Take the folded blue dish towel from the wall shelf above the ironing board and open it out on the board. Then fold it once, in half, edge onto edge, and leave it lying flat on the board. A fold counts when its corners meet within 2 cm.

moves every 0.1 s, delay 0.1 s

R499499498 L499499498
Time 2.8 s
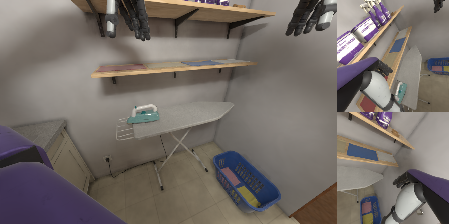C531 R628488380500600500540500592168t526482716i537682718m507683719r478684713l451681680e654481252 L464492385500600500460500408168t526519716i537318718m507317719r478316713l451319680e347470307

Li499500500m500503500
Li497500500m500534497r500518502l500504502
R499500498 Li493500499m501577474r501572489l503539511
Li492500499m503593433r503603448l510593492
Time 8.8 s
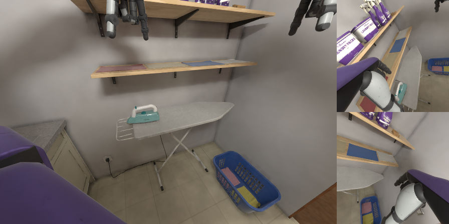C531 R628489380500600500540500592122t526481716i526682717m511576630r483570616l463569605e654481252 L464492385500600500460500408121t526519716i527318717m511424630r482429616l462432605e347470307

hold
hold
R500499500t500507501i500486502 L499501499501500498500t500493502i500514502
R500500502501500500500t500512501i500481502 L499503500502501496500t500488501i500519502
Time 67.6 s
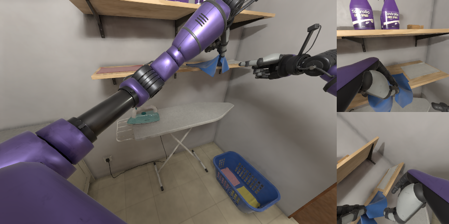C531 R627530449427514567569515571043t527534717i526630719m511576630r483571616l462569604e681556262 L589514466547580537536521409000t529429719i533406721m511421609r482425598l461427589e476536366

R506510483499502531500
R506510481500501531500
R506511481500500530500
R507511480499499530500
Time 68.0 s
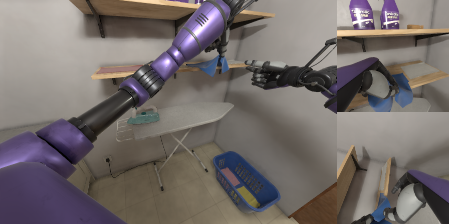C531 R631532442432481571558547567043t527534717i526630719m511576630r483571616l462569604e685572256 L589514466547580537536521409000t529429719i533406721m511421609r482425598l461427589e476536366

R505511479500498530500
R496509479502496528500
R484508481505493525500e493536497
R465504484510489520500
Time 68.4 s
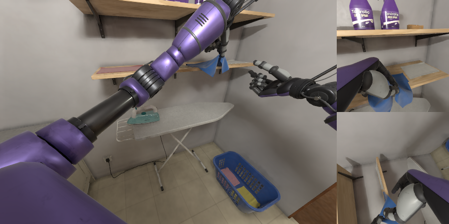C531 R633534434445455570531567568043t527534717i526630719m511576630r483571616l462569604e685589250 L589514466547580537536521409000t529429719i533406721m511421609r482425598l461427589e476536366

R451503485514487515500
R457499486513489511500
R467498486509492507500e506478503
R476497486507494504500e520444498
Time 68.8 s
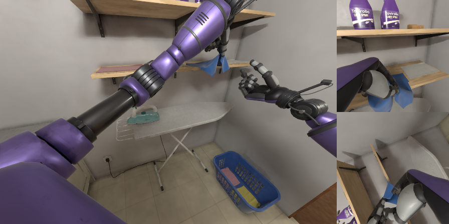C531 R618533427449433553505559580043t527534717i526630719m511576630r483571616l462569604e681602249 L589513466547580537536521409000t529429719i533406721m511421609r482425598l461427589e477535365

R480499487505495504500e524426499
R481502488504495504500e519430502
R482500487504496504500e508456505
R472499476508492508500
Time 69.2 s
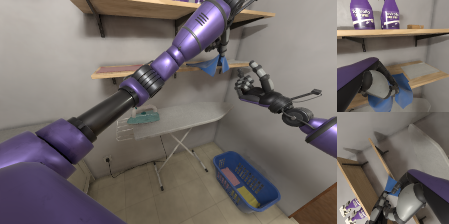C531 R613533422452423542494551586043t526534717i526630719m511576630r483571616l462569604e688587247 L589514466547580537536521409000t529429719i533406721m511421609r482425598l461427589e476536366

R465499466512488514500
R466500464512485518500
R476498470510485520500
R490495486505485522500
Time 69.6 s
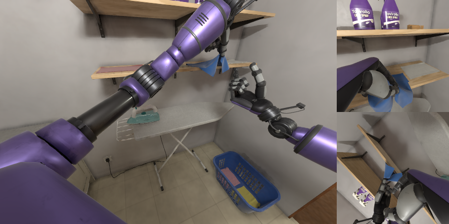C531 R602531408467409523469534589043t527534717i526630719m511576630r483571616l462569604e687588249 L589514466547580537536521409000t529429719i533406721m511421609r482425598l461427589e476536366

R499492501500485524500
R503490510498484525500
R503492511497483526500
R504494511497483525500
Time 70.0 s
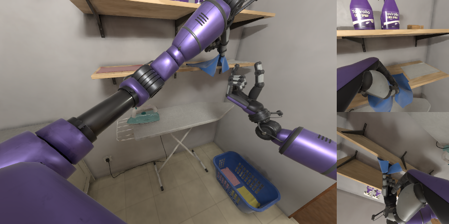C531 R604528408498402521439517577043t527533717i526630719m511576630r483571616l462569604e681592255 L589513466547580537536521409000t529429719i533406721m511421609r482425598l461427589e476536366

R503496510497484524500
R503497510497484524500e479508523
R502498511498483524500
R502500511498482525500
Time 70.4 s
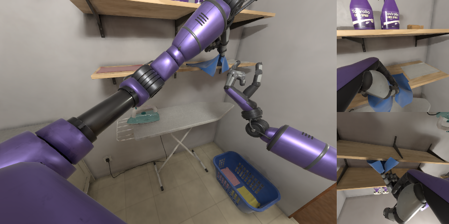C531 R608527414528408529418494557043t526533717i526630719m511576630r483571616l462569604e674596263 L589513466547580537536521409000t529429719i533406721m511421609r482425598l461427589e476536366

R501502511499482525500
R501503510500483524500
R500503510500483524500
R499505510501482524500
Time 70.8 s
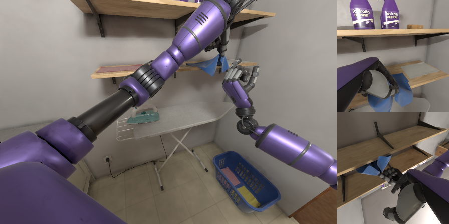C531 R610529420550424542414462533043t526533717i526630719m511576630r483571616l462569604e666601269 L589513466547580537536521409000t529429719i533406721m511421609r482425598l461427589e476536366

R499506510502483524500
R498506510503483524500e472511519
R496507510503482524500
R496507509504483524500
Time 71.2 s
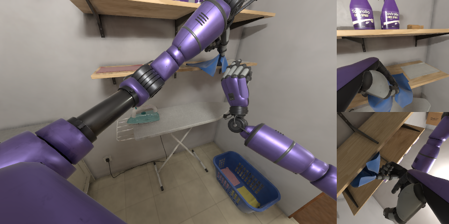C531 R611533426560444557428431509043t526533717i526630719m511576630r483571616l462569604e657606274 L589513466547580537536521409000t529429719i533406721m511421609r482425598l461427589e476536366

R496508509504483524500
R495509508505484524500e469511517
R495510507506484524500e471506517
R494509506507485524500e469507517
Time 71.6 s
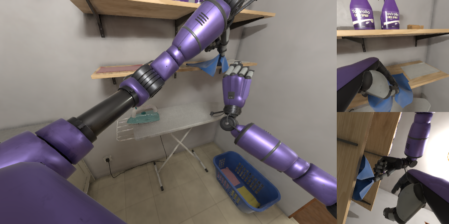C531 R609538431559462571458410487043t526533717i526630719m511576630r483571616l462569604e648611279 L589513466547580537536521409000t529429719i533406721m511421609r482425598l461427589e476535366

R494509506507485524500
R494511506508485524500
R494512505509486525500
R494512504510487525500
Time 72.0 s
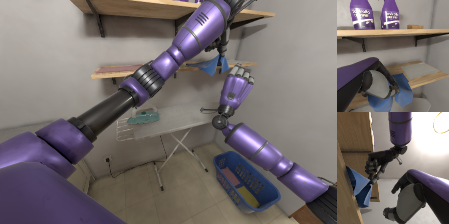C531 R607544435551474582499404471043t526533717i526630719m511576630r483571616l462569604e638616283 L589513466547580537536521409000t529429719i533406721m511421609r482425598l461427589e476535366

R493512503510488524500
R494513502510489524500e463508511
R494514501511489525500
R493515500512489525500e462506511
